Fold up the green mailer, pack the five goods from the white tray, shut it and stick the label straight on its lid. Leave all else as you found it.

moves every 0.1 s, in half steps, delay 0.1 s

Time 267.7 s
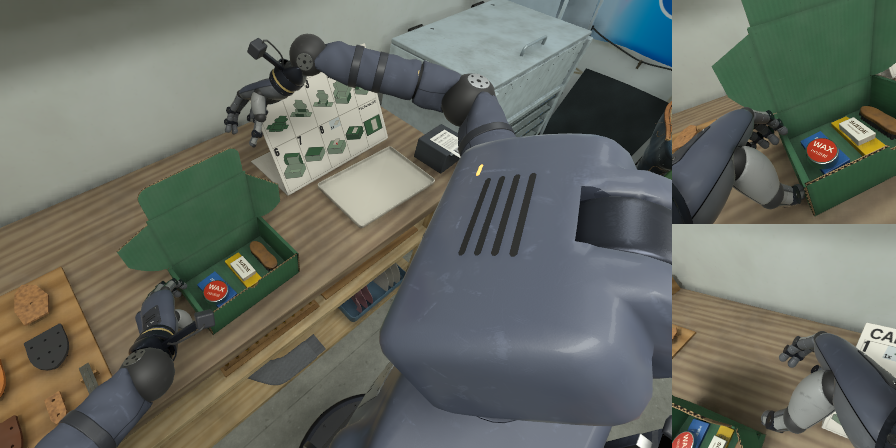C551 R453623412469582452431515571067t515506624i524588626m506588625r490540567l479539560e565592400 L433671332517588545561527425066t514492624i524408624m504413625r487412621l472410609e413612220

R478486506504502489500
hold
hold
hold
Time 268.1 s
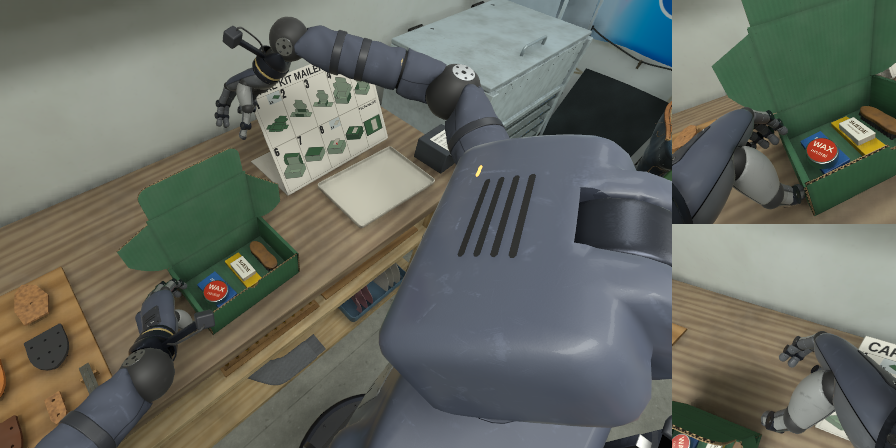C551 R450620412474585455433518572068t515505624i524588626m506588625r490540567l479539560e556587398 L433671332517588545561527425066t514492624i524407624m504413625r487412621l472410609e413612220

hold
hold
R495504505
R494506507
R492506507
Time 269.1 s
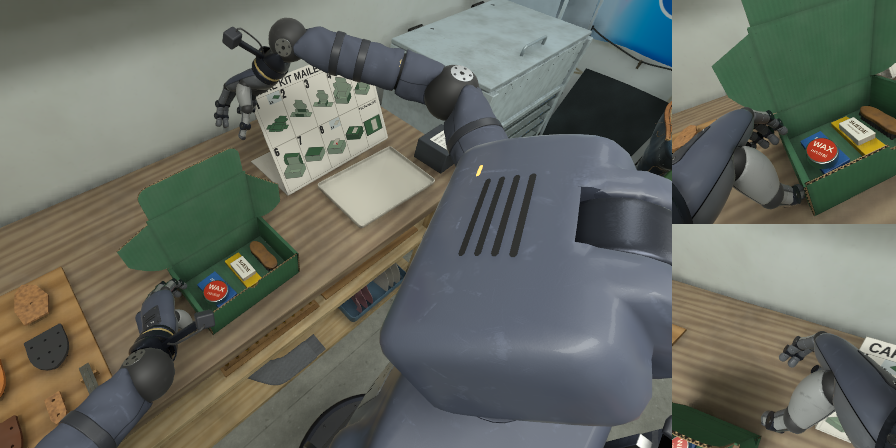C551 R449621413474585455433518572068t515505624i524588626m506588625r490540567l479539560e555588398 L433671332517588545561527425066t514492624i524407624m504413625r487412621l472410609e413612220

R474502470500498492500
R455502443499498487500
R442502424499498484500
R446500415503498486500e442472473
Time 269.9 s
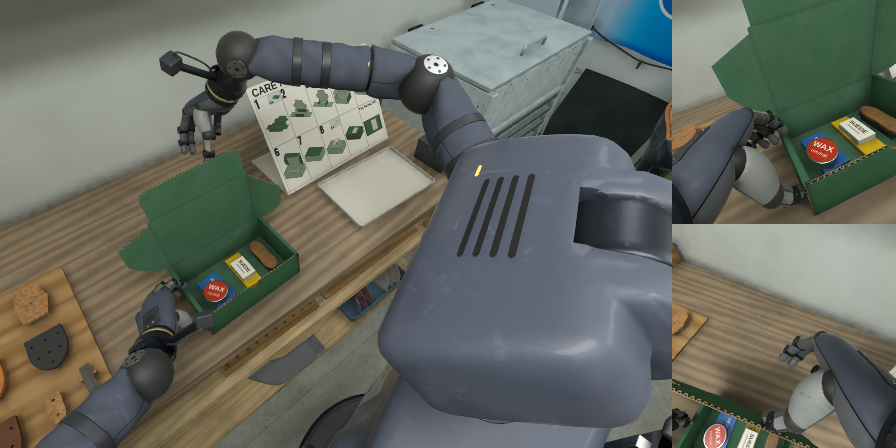C551 R437620387483590459433520571068t515505624i524588626m506588625r490540567l479539560e542580392 L433671332517588545561527425067t514492624i524407624m504413625r487412621l472410609e413612220

R541498443524500521500t500501500i500499500m500499500
R545504444520500521500t500504500m500498500r500500499
R544512446515498515500t500501500i500498500e542486505
R539526449t501498500i500498500m500498500
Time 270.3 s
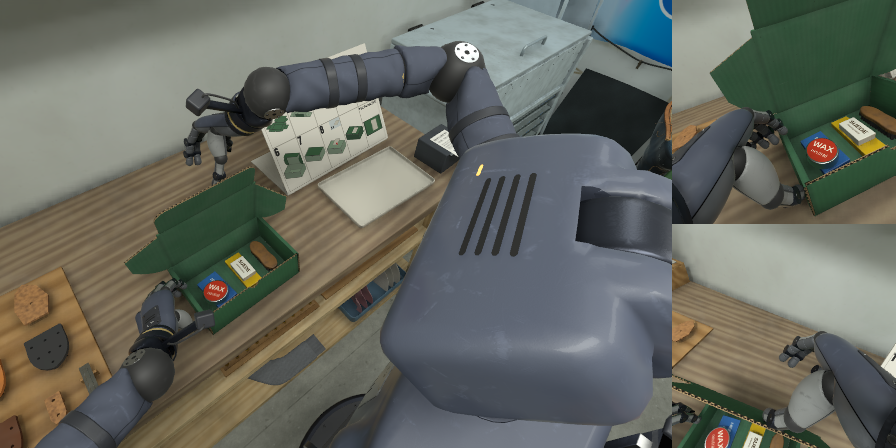C551 R444619375469591474432497573062t514510624i524588626m506587625r490540566l479539560e554576394 L433671332517588545561527425067t514492624i524407624m504413625r487412621l472410609e413612220

R537540453498500500500t501497500m500498500
R530554463491500492500t501496500i500497500m500498500
R519566475488500487500t501496500i500498500m500498500
R504576491487500485500i500497500m500498500e483524505
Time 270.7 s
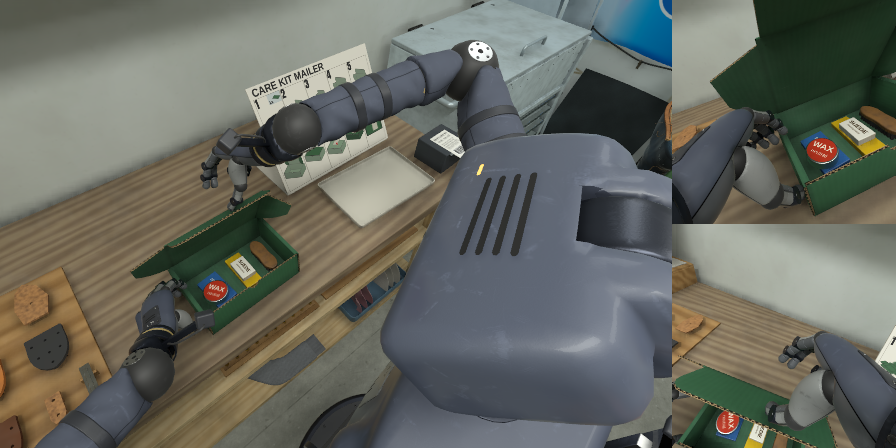C551 R453625365467591475432495573054t515516624i524585626m506585625r490540566l479539560e558576395 L433671332517588545561527425067t514492624i523407624m504413625r487412621l472410609e413612220

R491576504486500487500t500492501e479526504
R493552513491500492500t500492501i500499500
R506522518t499493500i500501500
R524490523500500502500i500501500
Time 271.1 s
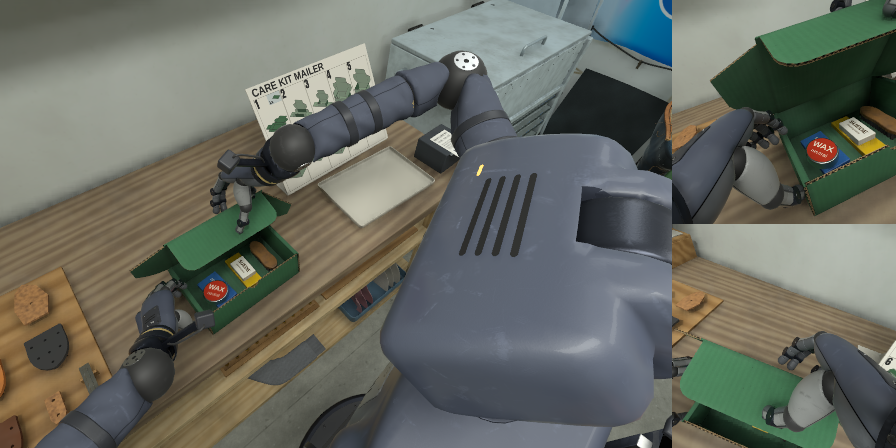C551 R454638364474591467432507573059t517509625i524583626m506583625r490540566l479539560e556581396 L433671332517588545561527425067t514492624i524407624m504413625r487412621l472410609e413612220

R539468531501500506500t497498500i500501500m500501500
R545464550497498514500t497501500i500501500
R544472573492496521500t496501500i500502500m500502500
R545480589486494526500t497502500e609542505
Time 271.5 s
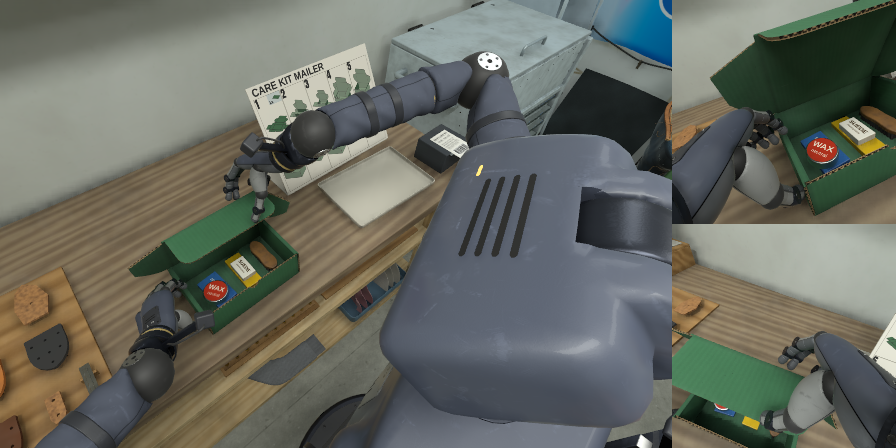C551 R461632370469589467431503572064t516505625i524584626m506584625r490540566l479539560e569582398 L433671332517588545561527425067t514492624i524407624m504413625r487412621l472410609e413612220

R543486595482494529500e605540496
R533500587482494527500t498502500
R521514574484494525500t500502500
R511536566484492525500t501501500
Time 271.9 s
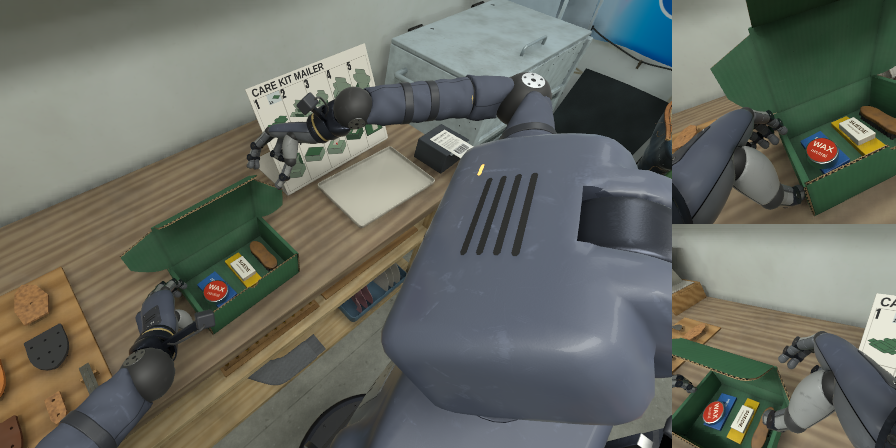C551 R470629388454577455428498569063t514507625i524585626m506585625r490540566l479539560e590591398 L433671332517588545561527425067t514493624i523407624m504413625r487412621l472410609e413612220

R505556562482492527500
R500568557482492525500
R499570553484492525500
R492564539485492523500
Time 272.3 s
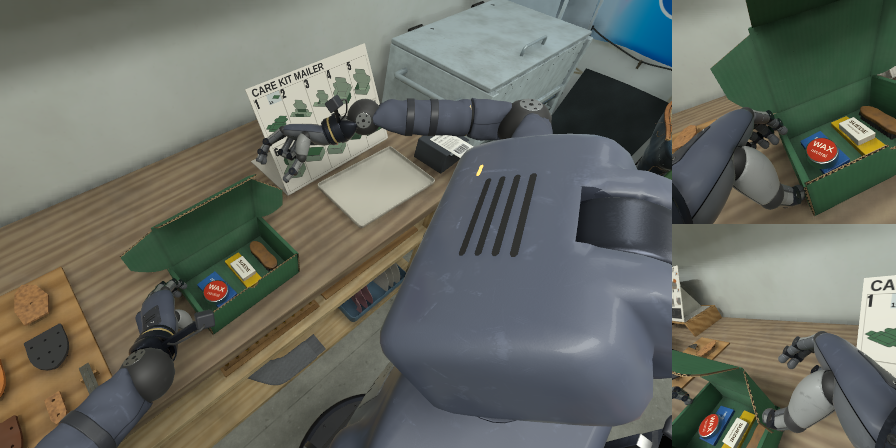C551 R472638401444560443425492565063t514508625i524585626m506585625r490540566l479539560e595605398 L433671332517588545561527425067t514493624i523407624m504413625r487412621l472410609e413612220

R482558519486494519500
R471548500488496516500
R468540487489496514500
R476528489492496511500e482550490
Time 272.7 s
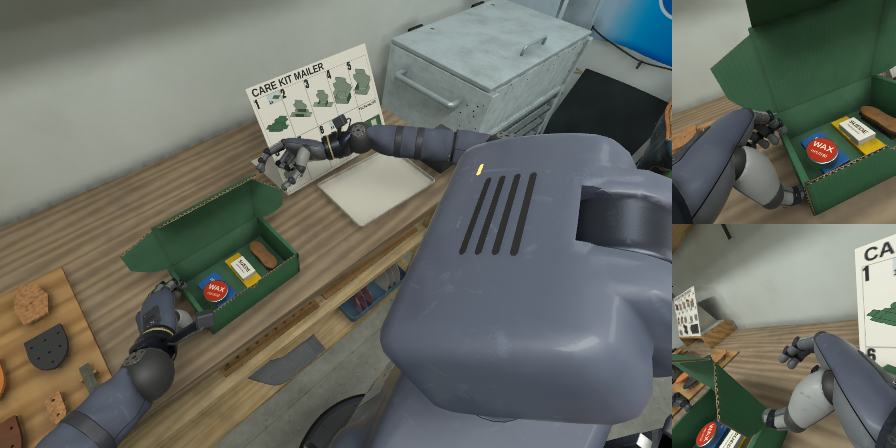C551 R469649405439545435423487563063t514508625i524585626m506585625r490540566l479539560e591623397 L433671332517588545561527425067t514493624i524407624m504413625r487412621l472410609e413612220

R489514496e491526494
Re500506498
hold
hold
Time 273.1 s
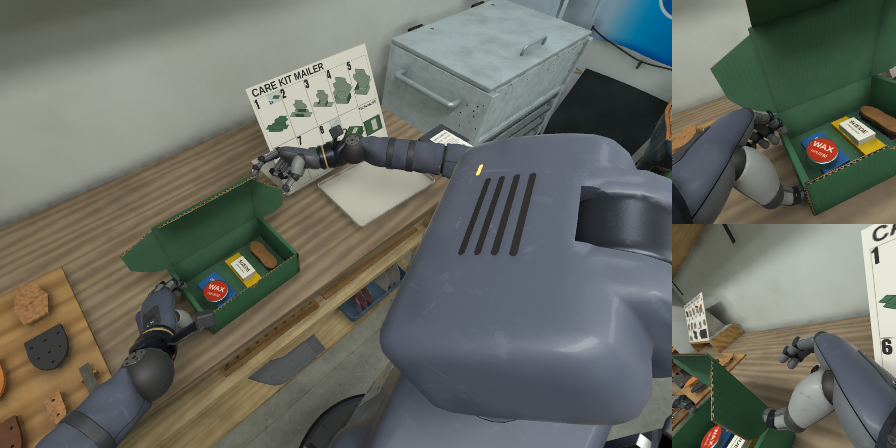C551 R466652403438540432423486562063t514508625i524585626m506585625r490540566l479539560e588629395 L433671332517588545561527425067t514493624i523407624m504413625r487412621l472410609e413612220

hold
hold
R498502502
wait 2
R498502500
R498506489
R499510475500502498500e511508494
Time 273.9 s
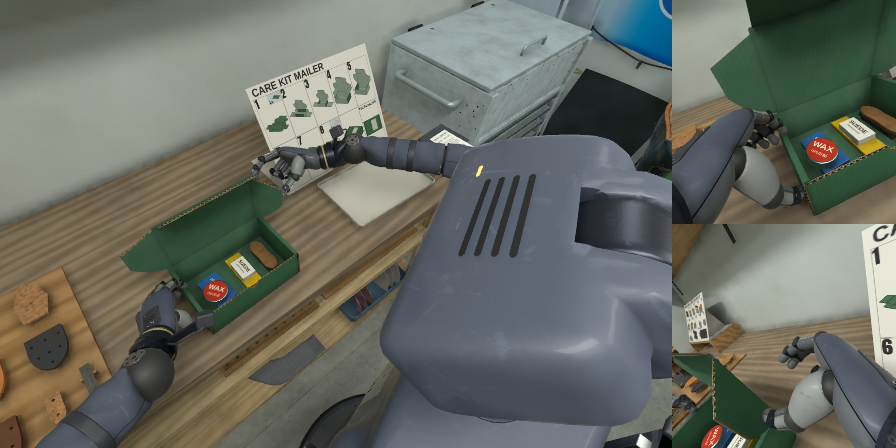C551 R466652403438540432423486562063t514508625i524585626m506585625r490540566l479539560e589629395 L433671332517588545561527425067t514493624i524407624m504413625r487412621l472410609e413612220

R500514463
R497514454498502500500
R493512458t501500500
R489506467t501499500i500501500m500501500
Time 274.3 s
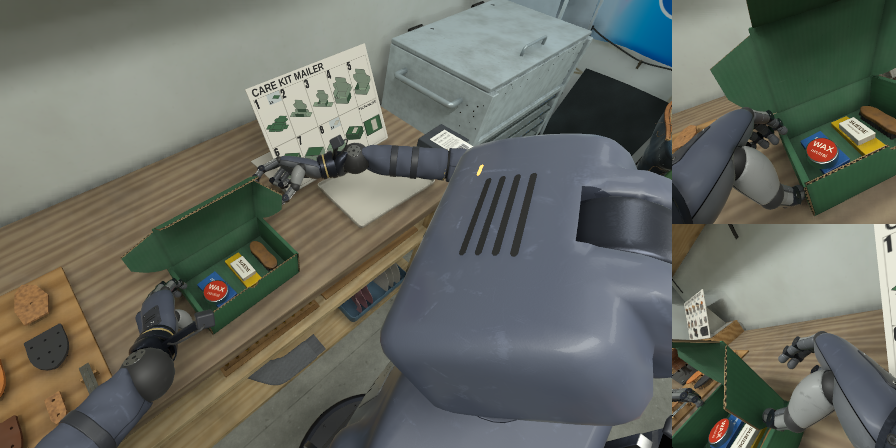C551 R466654395437540433424486563062t514508624i524585626m506585625r490540566l479539560e591630394 L433671332517588545561527425067t514493624i523407624m504413625r487412621l472410609e413612220

R478492479498496502500
R469482483495492503500t501500500i500500499m500499500
R460480477t501506500i500497500m500497500l500500499
R457484471498498500500t501514499i500494500m500493499r500500497l500500498
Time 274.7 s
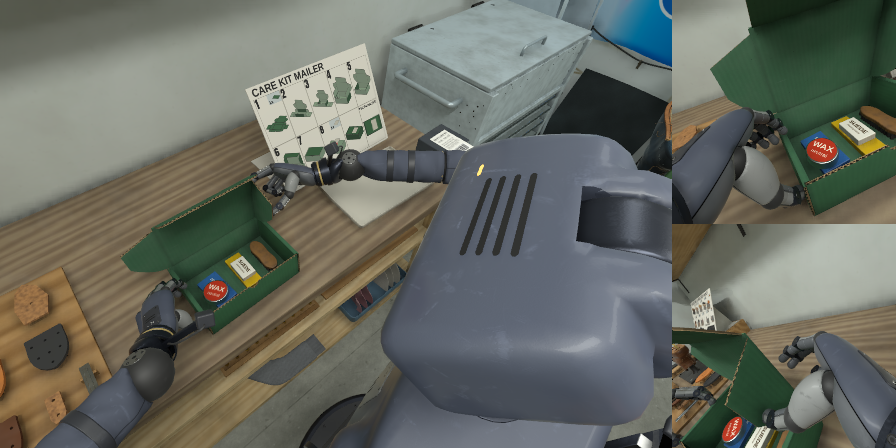C551 R463653389439538431422486561063t514507624i524586625m506586625r490540566l479539560e589631395 L433671332517588545561527425067t514493624i523407624m504413625r487412621l472410609e413612220

R459490471t502525497i499488500m500488498l500500497
R465496482t503527495i499486498m500486497r500500497l501500497
R470500489t502512498i499492499m500494499r500500497
R472502496t501511498i500488498m500491499r500500497l500501498
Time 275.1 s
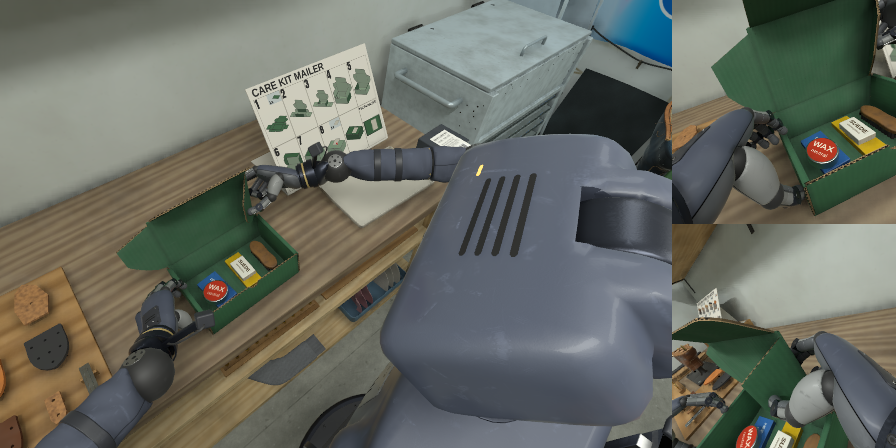C551 R455650383440538430421487560032t515528622i523575625m506573623r490540563l479539557e581629397 L433671332517588545561527426067t514493624i523407624m504413625r487412621l472410609e413612220

R482504496498508500500t501508498i500489498m500492499r500501498
R489508492498516500500t501510498i500490499m500492499l500501499
R496508489498518498500t501512497i499491499m500493499r499502500l500501499
R500508490498514498500t500512497i499492499m500493499r499501500l500501499
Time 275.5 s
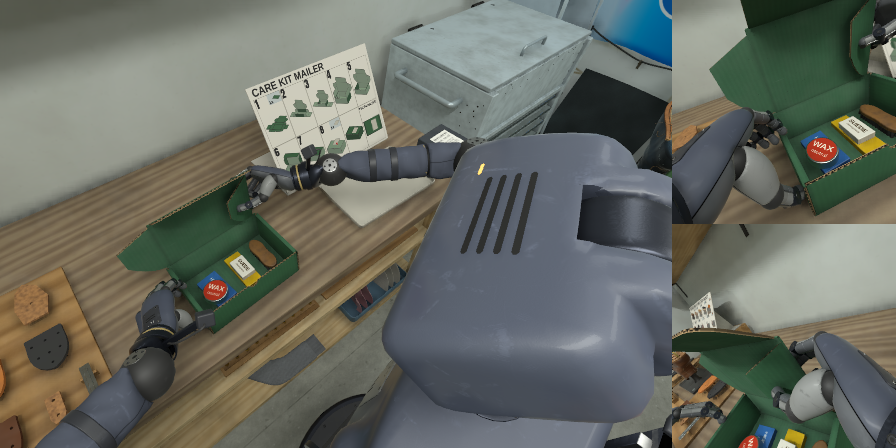C551 R452650383435537434426487566014t515536621i523565623m506564622r490541559l479540554e579625398 L433671332516588545561527426067t514493624i523407624m504413625r487412621l472410609e413612220

R500508492498508498500t500512496i499492498m500492498
R497508495t500512496i499492498m499491498
R495506497498500500500t501514495i499492498m499490497l500500499
Rt501516494i499491498m499490496r500501499
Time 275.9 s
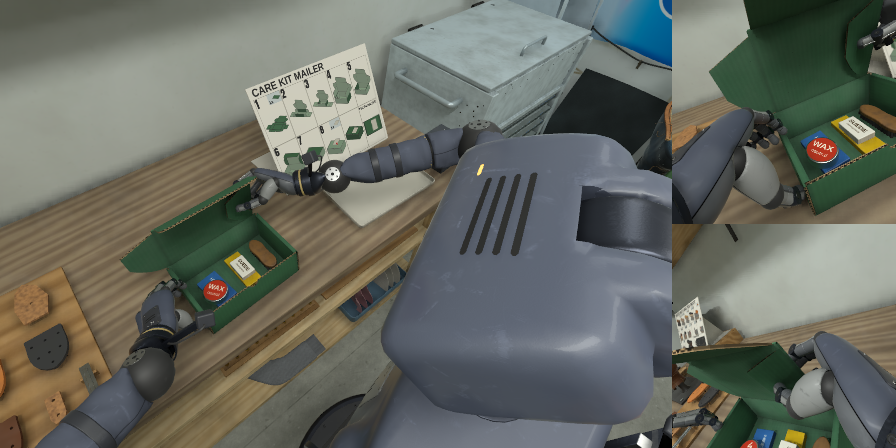C551 R452650382431538439431488571004t515540621i523559623m506560623r490542558l478541554e579616400 L433671332517588545561527426067t514493624i523407624m504413625r487412621l472410609e413612220

Rt502518492i499490497m500488495
Rt502519492i499489497m500487495
Rt502520491i499488496m499486494l501500499
Rt502522490m498486494r500500499
Rt502524489i498488495m499485493
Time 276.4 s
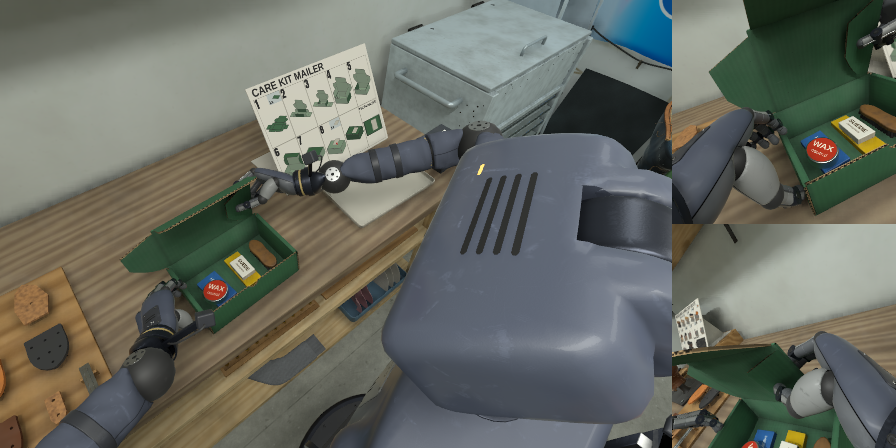C551 R452650382430537439431488571003t514540622i523558624m507559623r490543557l478541552e579617400 L433671332517588545561527426067t514493624i523407624m504413625r487412621l472410609e413612220

R495508495
Rt503525488i498487495m499484492l500501499
hold
hold
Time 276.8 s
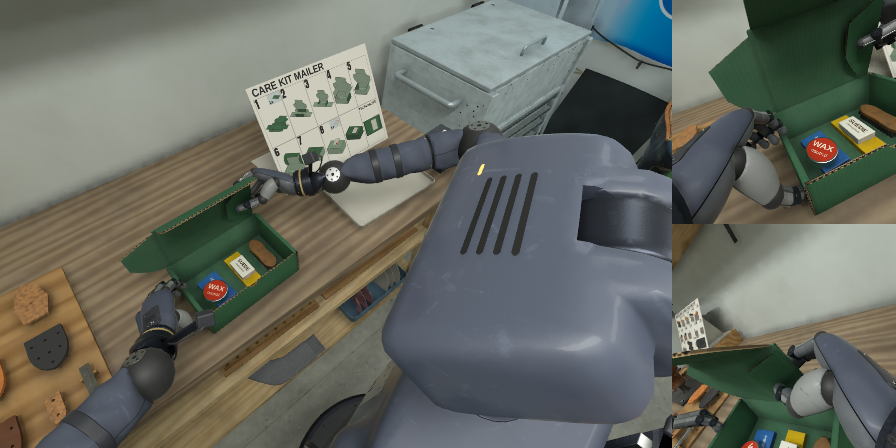C551 R452650382430537439431488571003t515540622i523558624m508558623r490542557l478541552e579617400 L433671332517588545561527426067t514493624i523407624m504413625r487412621l472410609e413612220

R493506496500494498500t501519492i498491497m499487494r500501499
R490504498500490500500t501512496i499495498m500491496
R490504500500484500500t500504499i500498500m500497499r500499500
R491506502500482500500t500500499i500501500m500501500r500499501
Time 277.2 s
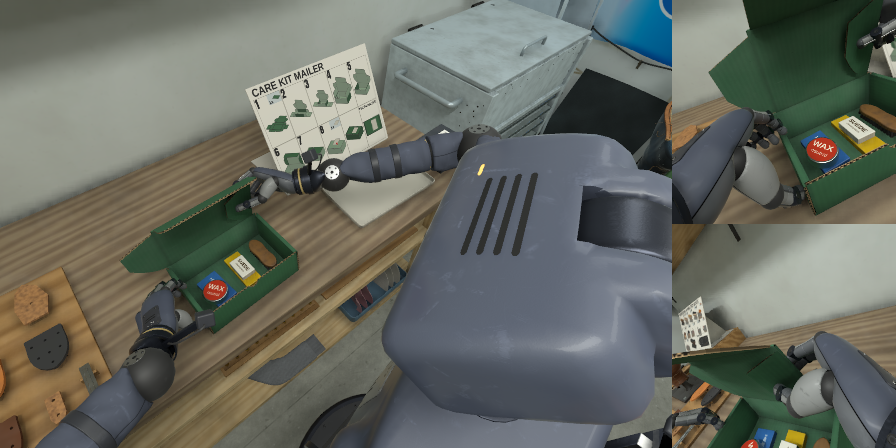C551 R452649383432537437429487569003t514539622i523558624m506558623r490543556l478542551e579620399 L433671332516588545561527426067t514493624i523407624m504413625r487412621l472410609e413612220

R499506504500486500500t500499499i500502500m500502500
R509504504500490500500t500501499i500500499m500501500
R519500506t501500500i500500499m500501500
R532500515t500496500i500503500m500504500l500500501
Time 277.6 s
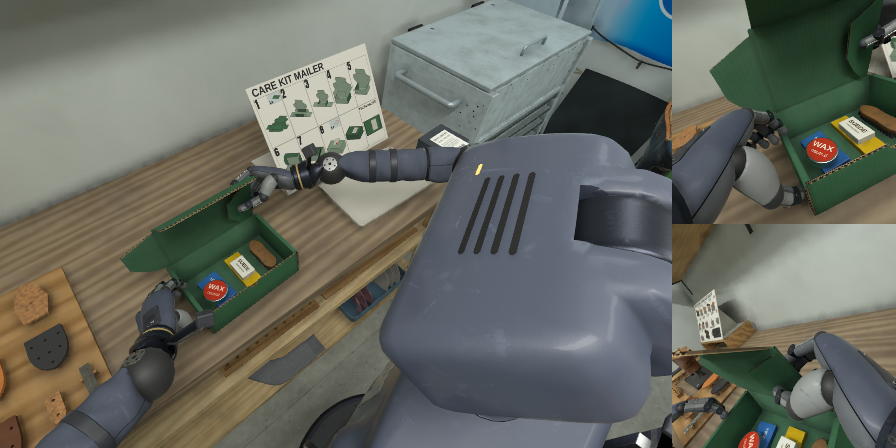C551 R453650383439537430422487561009t514537622i524561625m506561624r490542557l478542551e580630397 L433671332517588545561527426067t514493624i523407624m504413625r487412621l472410609e413612220

R551500531t501483501i500514500m500515500r500498503l500499501
R562502546t501470501i501522500m500522500r500498506l501498505e556506487
R556498546t501472501i500529498m500529499l500499503e547500490
R541498537t500497500i498511499m500503500r500500504l501499505e534494493
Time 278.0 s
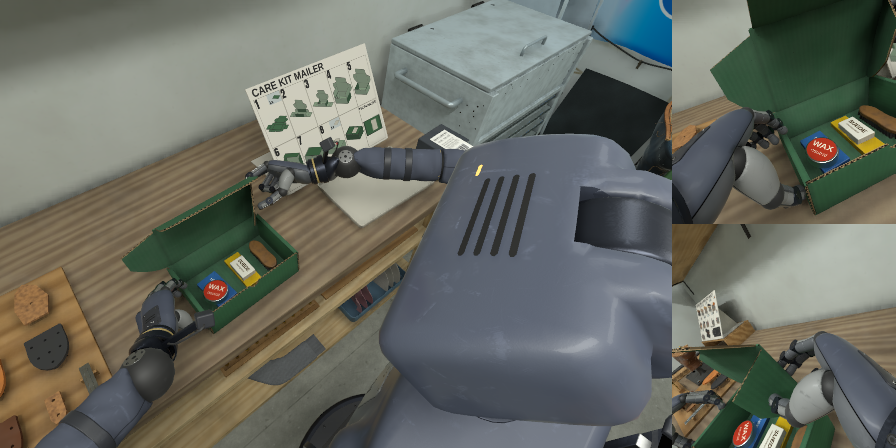C551 R463649389439537430422487561042t515520624i525576625m506576625r490540560l478541553e589631395 L433671332517588545561527425068t514493624i524407624m504413625r487412621l472410609e413612220

R530504514505502495500t500500501i499503500m500500501r500501503l501499504e529480498
R522508490511504488500t500499500i500497501m500498501r500500502
R526512475514506482500i500498501r500500502l500500502
R532514472517508479500l500500501
